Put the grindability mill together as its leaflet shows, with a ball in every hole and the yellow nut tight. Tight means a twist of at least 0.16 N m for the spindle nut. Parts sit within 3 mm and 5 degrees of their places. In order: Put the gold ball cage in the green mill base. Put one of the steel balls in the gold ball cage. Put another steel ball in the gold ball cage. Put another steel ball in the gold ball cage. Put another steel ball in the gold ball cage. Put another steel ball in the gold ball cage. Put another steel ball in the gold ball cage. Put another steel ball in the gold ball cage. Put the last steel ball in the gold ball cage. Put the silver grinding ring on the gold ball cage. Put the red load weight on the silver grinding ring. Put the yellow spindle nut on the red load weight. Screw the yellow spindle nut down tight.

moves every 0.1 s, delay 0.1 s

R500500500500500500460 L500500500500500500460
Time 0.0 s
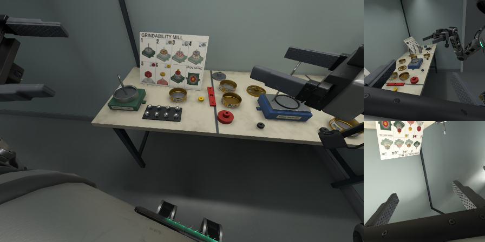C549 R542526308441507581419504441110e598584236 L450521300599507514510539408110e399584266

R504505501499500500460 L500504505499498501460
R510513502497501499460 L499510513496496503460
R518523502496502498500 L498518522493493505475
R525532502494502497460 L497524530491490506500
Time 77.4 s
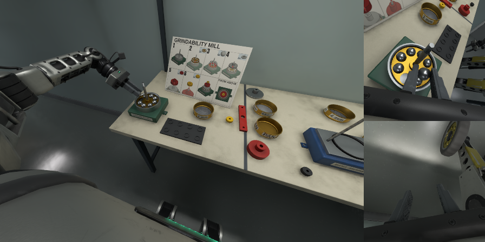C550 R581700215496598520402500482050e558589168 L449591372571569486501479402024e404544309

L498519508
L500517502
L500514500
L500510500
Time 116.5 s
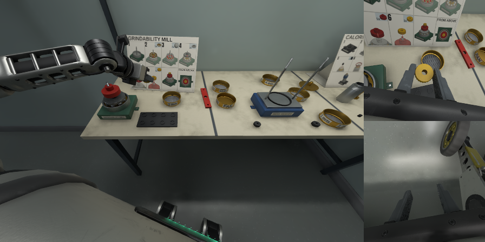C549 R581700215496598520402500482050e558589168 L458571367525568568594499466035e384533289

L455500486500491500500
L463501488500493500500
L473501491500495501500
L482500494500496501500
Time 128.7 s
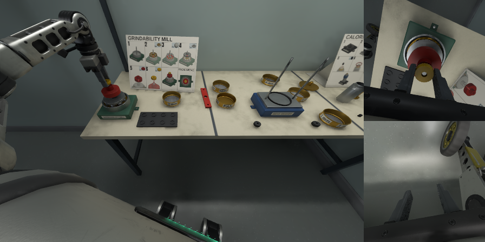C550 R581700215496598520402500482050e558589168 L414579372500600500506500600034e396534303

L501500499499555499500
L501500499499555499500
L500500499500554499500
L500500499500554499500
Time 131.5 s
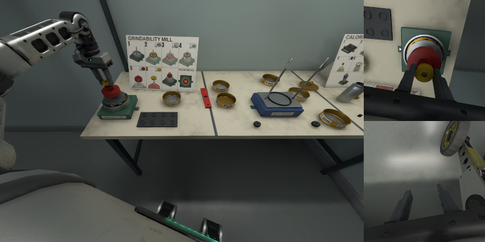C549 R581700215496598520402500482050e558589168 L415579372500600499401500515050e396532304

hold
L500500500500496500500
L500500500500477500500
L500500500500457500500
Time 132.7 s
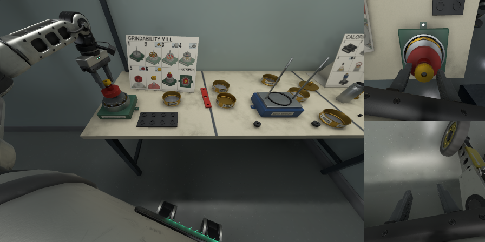C549 R581700215496598520402500482050e558589168 L415579372500600499496499400050e396532303

L500500500500446500500
L500500499500446500500
L500500499500446500500
L500500500500446501500
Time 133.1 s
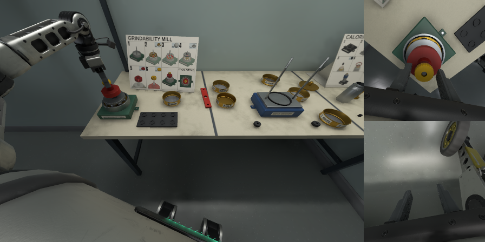C549 R581700215496598520402500482050e558589168 L415579372500600499570499428050e395533303

L500500501499445501500
L500500501500445500500e500497501
L500500500500446500500
L500499499500446501500
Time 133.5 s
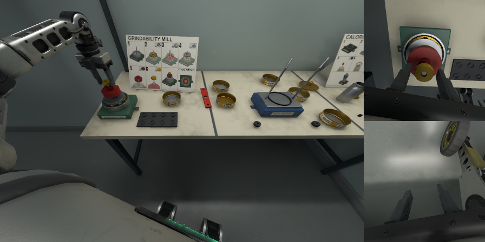C550 R581700215496598520402500482050e558589168 L414579372500600499600500503050e396532303

L500500500500446501500
L500501500500446500500
L500500500500446500500
L500500500500446501500
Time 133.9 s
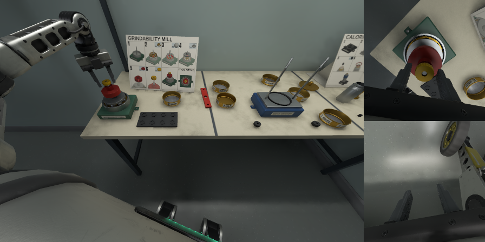C549 R581700215496598520402500482050e558589168 L415579372501600499567500575050e396533303

L500500500500446501500
L500500500500445500500
L500500500500445500500
L500500500499446500500
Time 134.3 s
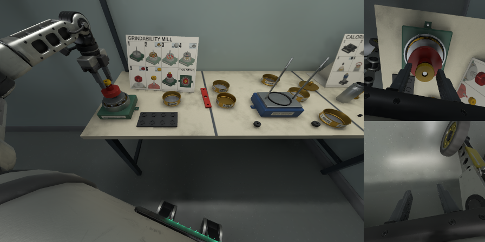C549 R581700215496598520402500482050e558589168 L415579372500600500490500600050e396534303

L500500500499446500500
L500500500500449501500e500497501
L500500500500469501500
L500500500500489500500
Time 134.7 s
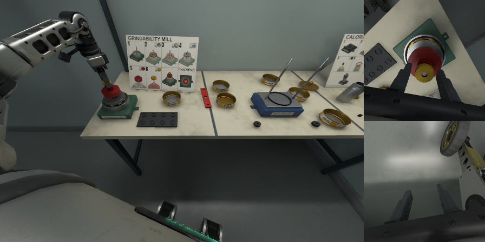C549 R581700215496598520402500482050e558589168 L415579372500600499425500566050e396533304

hold
L500500500500500500474
hold
hold
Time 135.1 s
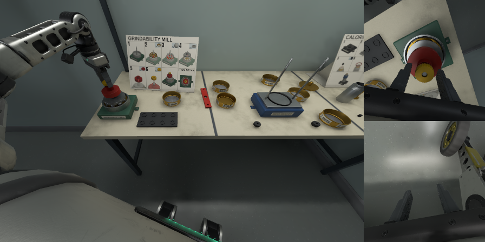C549 R581700215496598520402500482050e558589168 L414580372500600499422500563034e396533304

hold
L501500500500504500500
L501500500500523499500
L501500500500544499500
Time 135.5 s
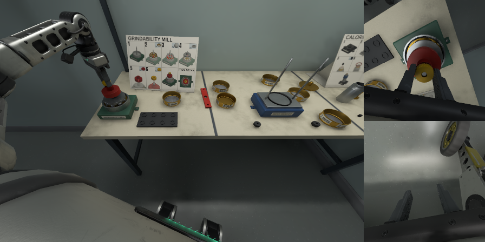C549 R581700215496598520402500482050e558589168 L414580372500600499427501568034e396533304

L501500500500553499500
L501500500500554499500
L501500499500554499500
L501500499500554499500
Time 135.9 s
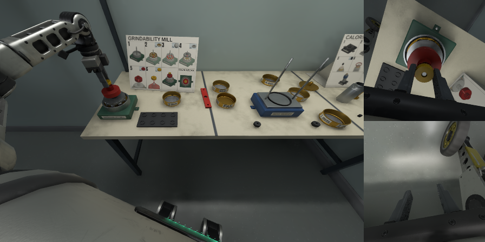C549 R581700215496598520402500482050e558589168 L414580372500600499496501600034e396533303

L501500499499555499500
L501500499499555499500
L501500499500554499500
L501500499500554499500
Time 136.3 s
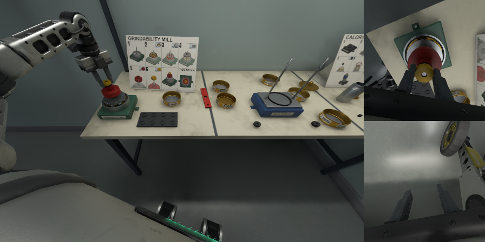C550 R581700215496598520402500482050e558589168 L414580372500600499570500571034e396533303

L501500499499555499500
L501500498499555499500
L500500498500554499500
L500500498500554499500e498496499
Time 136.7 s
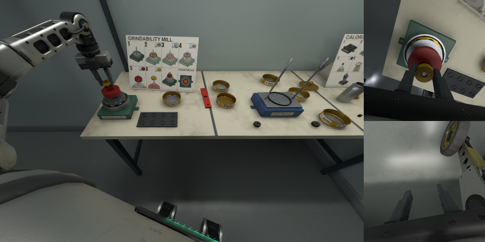C550 R581700215496598520402500482050e558589168 L415580372500600499600500497034e396534303

L500500498499554499500
L500500498499554499500
L500500498499554499500
L500500499499555499500
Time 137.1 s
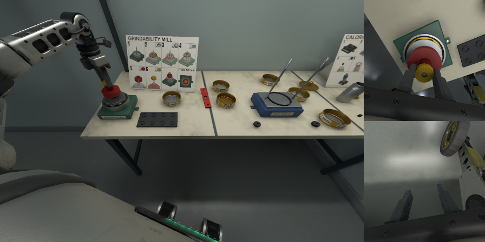C550 R581700215496598520402500482050e558589168 L415580372499600500566500425034e396533303

L500500499499555499500
L499500499499554499500
L499500499499554499500
L499500499499554499500
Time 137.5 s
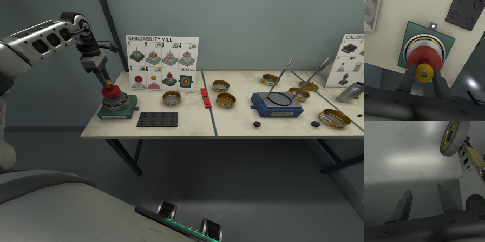C549 R581700215496598520402500482050e558589168 L415580372500600500490500400034e395533303

L499500499499554499500
L499500499499554500500
L499500500499554500500
L500500500499555500500
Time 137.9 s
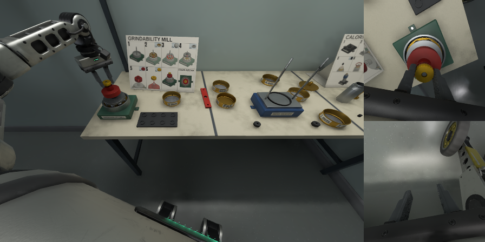C550 R581700215496598520402500482050e558589168 L415580372501600500421500439034e395533303

L500500500499555500500
L500500500500551500500e500497501
L500500500500531500500
L500500500500511500500
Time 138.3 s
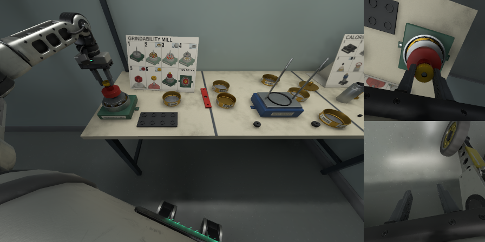C549 R581700215496598520402500482050e558589168 L415580372500600499400501510034e395532303

hold
hold
L500500500500500500516
hold
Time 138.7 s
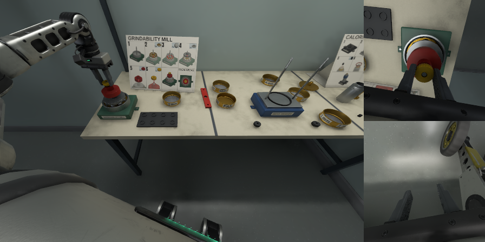C549 R581700215496598520402500482050e558589168 L414580372500600499401500514034e395532303

hold
hold
L500500500500496500500
L500500500500477500500
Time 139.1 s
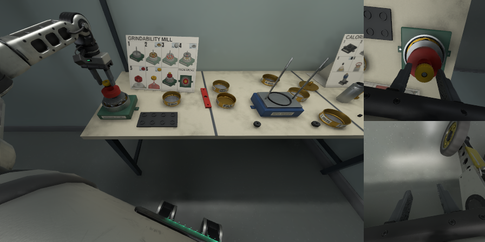C549 R581700215496598520402500482050e558589168 L415580372500600499401500513050e395532303

L500500500500457501500
L500499500500448501500
L500500500500446500500
L500500500500446500500
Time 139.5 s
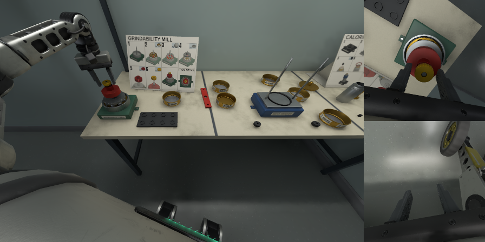C549 R581700215496598520402500482050e558589168 L415580372500600499412500452050e395533303

L500500500499446500500
L500500500500446500500
L500500500500446501500e499497499
L500500500500446501500
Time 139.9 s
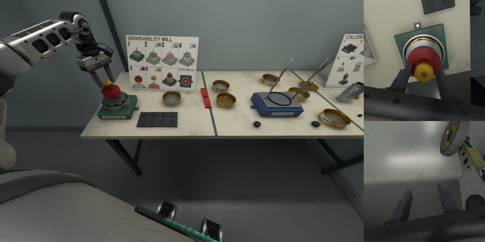C550 R581700215496598520402500482050e558589168 L414580372500600499475499403050e396532303

L500500500500445500500
L500500500500445500500
L500500500500446501500
L500500500500446501500
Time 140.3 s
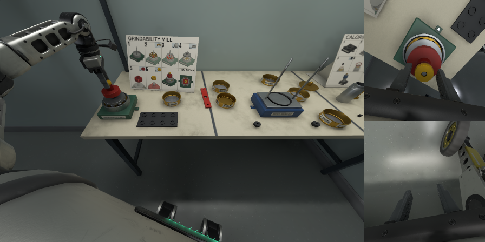C549 R581700215496598520402500482050e558589168 L414580372500600499554499416050e396533304

L500500500500446500500
L500500500500446500500
L500500500500446501500
L500500500500446501500
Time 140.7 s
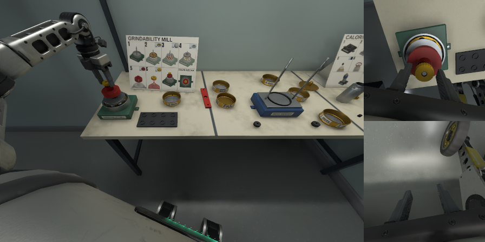C549 R581700215496598520402500482050e558589168 L415580372500600499598499482050e396533304

L500500500500446500500
L500500500500446500500
L500500500500445501500e499497499
L500500500500445501500
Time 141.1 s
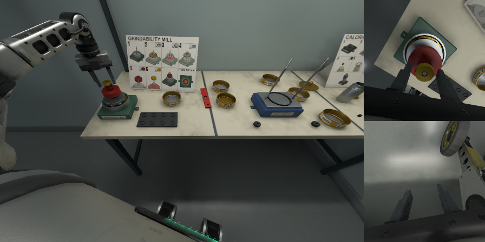C549 R581700215496598520402500482050e558589168 L414580372500600499581500559050e396533303

L500500500500446500500
L500500500499446500500
L500500500499446500500
L500500500500446501500
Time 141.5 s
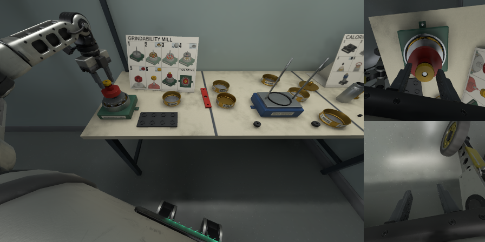C549 R581700215496598520402500482050e558589168 L415580372500600499511501599050e396533304

L500500500500446501500
L500500500500446500500
L500500500500449500500
L500500500500468500500
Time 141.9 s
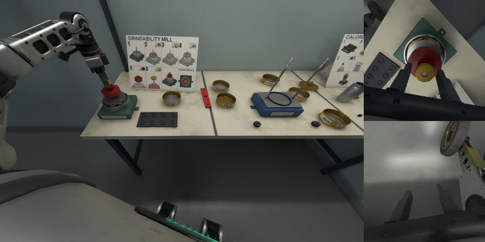C549 R581700215496598520402500482050e558589168 L414580372500600499436501577050e396534303

hold
L500500500500499500500
L500500500500500500474
hold
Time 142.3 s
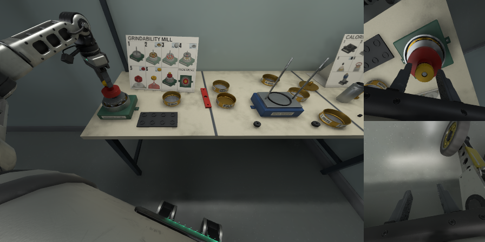C549 R581700215496598520402500482050e558589168 L414580372500600499423501563050e396534304

hold
hold
L500500500500504500500
L500500500500523500500
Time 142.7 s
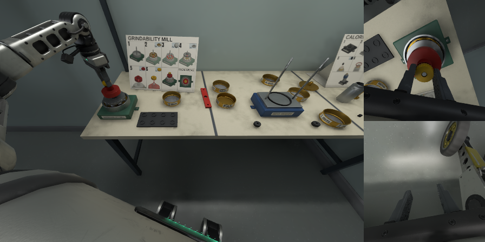C549 R581700215496598520402500482050e558589168 L414580372500600499423501564034e396534303

L500500500500543500500
L500500500500553500500
L501500499500554499500
L501500499500554499500e499496500
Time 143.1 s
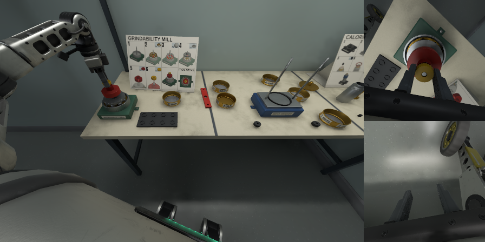C550 R581700215496598520402500482050e558589168 L414580372500600499476501597034e396534304

L501500499500555499500
L501500499500555499500
L501500499500554499500
L501500499500554499500
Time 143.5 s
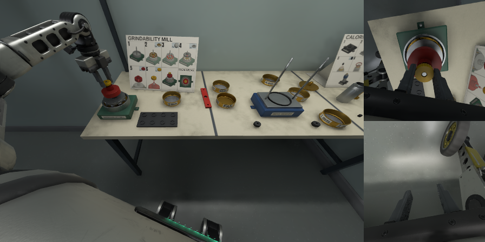C550 R581700215496598520402500482050e558589168 L414580372500600500555501584034e396533303

L501500499499555499500
L501500499499555499500
L500500499499554499500
L500500498499554499500
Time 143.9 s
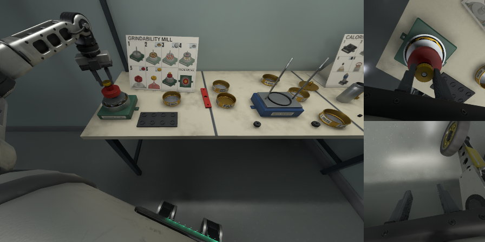C550 R581700215496598520402500482050e558589168 L415580373500600499599500517034e396533304

L500500498500554499500
L500500499499555499500
L500500499499555499500
L500500499499554499500
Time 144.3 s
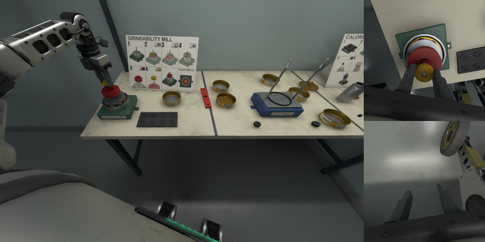C549 R581700215496598520402500482050e558589168 L415580373499600499580500439034e396533304

L500500499499554499500
L500500499499554498500e499496499
L500500499499554499500
L500500499499554499500
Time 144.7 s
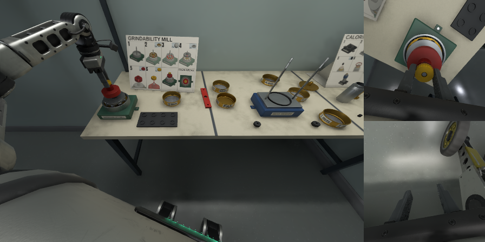C549 R581700215496598520402500482050e558589168 L415580372500600500511500401034e395532303

L500500499499555499500
L500500499499555499500
L500500499499554499500
L500500499499554500500
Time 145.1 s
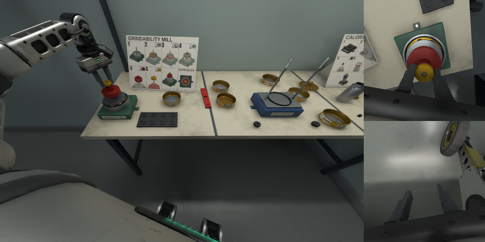C550 R581700215496598520402500482050e558589168 L415580372500600500434500425034e395533303

L500500500499555500500
L500500500499555500500
L500500500499550500500
L500500500499531500500
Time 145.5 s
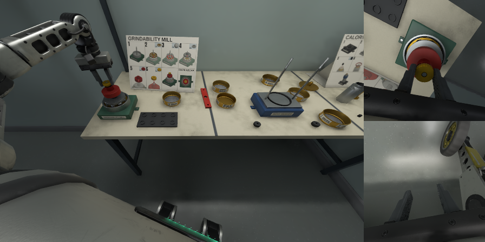C549 R581700215496598520402500482050e558589168 L415580372500600500400500496034e395533303

L500500500500511500500
L500500500500502500500
hold
L500500500500500500516
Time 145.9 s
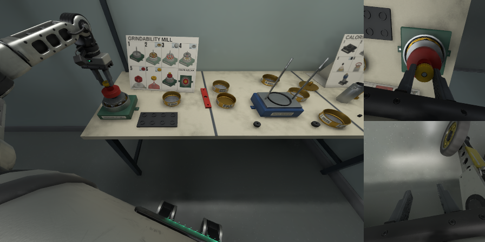C549 R581700215496598520402500482050e558589168 L414580372500600499401500514034e395533303

hold
hold
hold
L500500500500496500500
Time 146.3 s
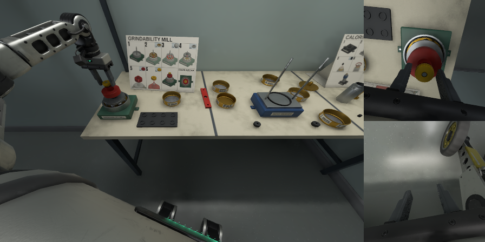C549 R581700215496598520402500482050e558589168 L415580372500600499401500514050e395533303

L500500500500477500500
L500500500499457500500
L500500500499448500500
L500500500500446501500e499496500
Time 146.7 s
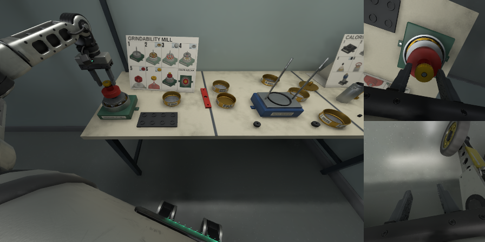C549 R581700215496598520402500482050e558589168 L415580372501600499404500471050e396533304

L500500500500446501500
L500499500500446501500
L500500500500446500500
L500500500500446500500
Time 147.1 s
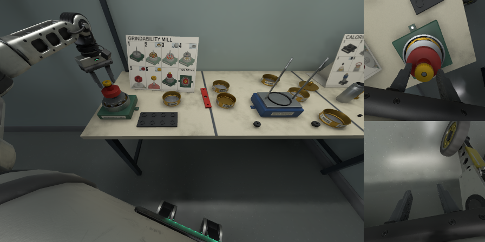C549 R581700215496598520402500482050e558589168 L415580372500600499455499411050e396532304

L500500500500445501500
L500500500500445501500
L500500500500446500500
L500500499500446500500
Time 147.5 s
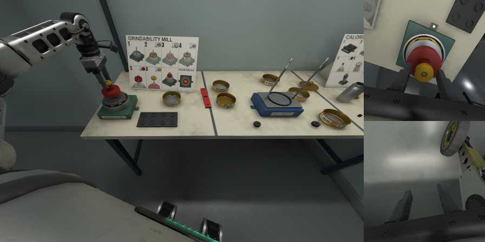C549 R581700215496598520402500482050e558589168 L415580372500600499535499406050e396533303

L500501500500446501500
L500500500500446501500
L500500500500446500500
L500500500500446500500
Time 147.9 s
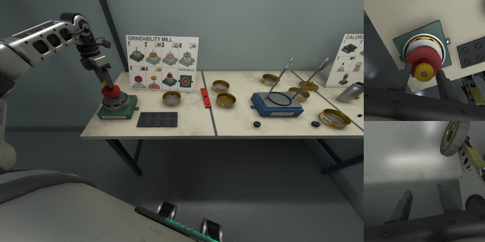C550 R581700215496598520402500482050e558589168 L415580372500600499592499462050e396533303

L500500500500445501500
L500500500499446501500e500496500
L500500500500446500500
L500500500500446500500
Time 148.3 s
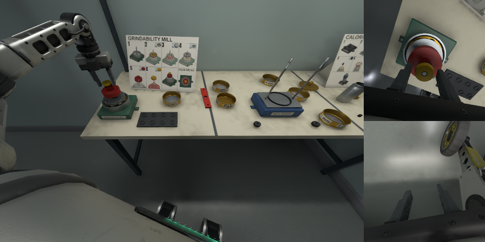C549 R581700215496598520402500482050e558589168 L415580372500600499591500541050e395533303

L500500500500446501500
L500500500500446501500
L500500500500446500500
L500500500500445500500
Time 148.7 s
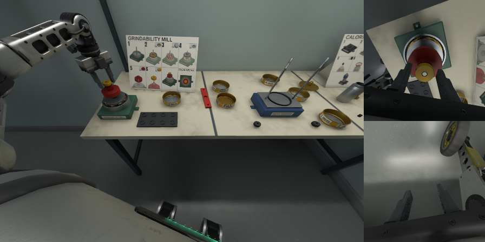C549 R581700215496598520402500482050e558589168 L415580372500600499532500595050e395533303

L500500500499445500500
L500500500499446501500
L500500500500446501500
L500500500500450500500
